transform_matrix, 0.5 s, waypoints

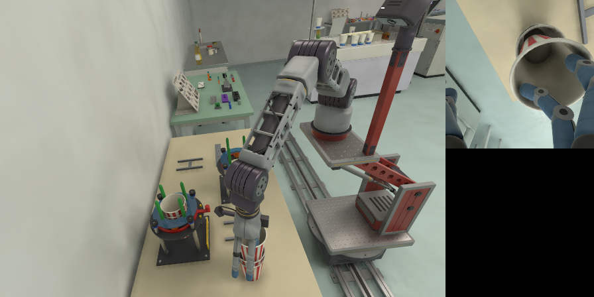R 706 525 236, 2 0 -100, -35 -94 -1, 126, tips 18 -89 139, 18 60 149, -18 7 146, -18 -87 140. Base. Camera 742 892 830, 1 -83 -56, -99 6 -11
matrix: 0.937 -0.348 0.019 0.706 -0.348 -0.937 0.005 0.525 0.016 -0.011 -1.000 0.236; gripper: 0.126; thumb: 0.018 -0.089 0.139; index: 0.018 0.060 0.149; middle: -0.018 0.007 0.146; ring: -0.018 -0.087 0.140
base: 0.000 0.000 0.000

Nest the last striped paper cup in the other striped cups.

matrix: 0.938 -0.346 0.021 0.706 -0.347 -0.938 0.009 0.523 0.017 -0.016 -1.000 0.202; index: 0.018 0.076 0.144; middle: -0.018 -0.007 0.139; ring: -0.018 -0.088 0.140
base: 0.000 -0.001 0.000
